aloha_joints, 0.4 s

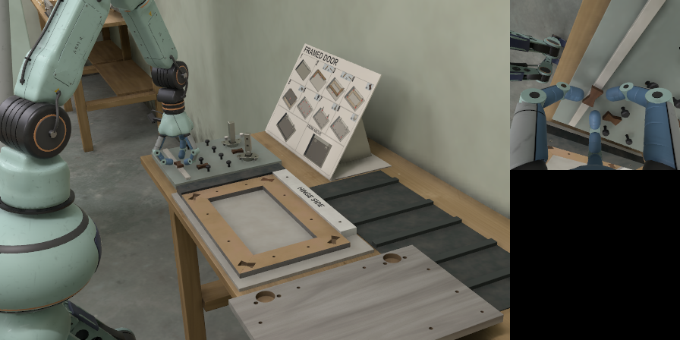R joints -30 25 121 -10 27 39, 333 212 17, 0 0 -100, 100 0 0, 36, tips 0 -26 133, 23 13 133, -23 13 133. Torso joints 255. Base. Camera -71 -1340 699, 34 84 -41, 92 -40 -5
[-0.532, 0.429, 2.110, -0.169, 0.479, 0.675, 0.26, 0.000, -0.026, 0.133, 0.023, 0.013, 0.133, -0.023, 0.013, 0.133, 0.255, 0.000, 0.000, 0.000]

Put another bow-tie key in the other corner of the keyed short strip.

[-0.532, 0.435, 2.110, -0.172, 0.472, 0.678, 0.26, 0.000, -0.026, 0.133, 0.023, 0.013, 0.133, -0.023, 0.013, 0.133, 0.255, 0.000, 0.000, 0.000]
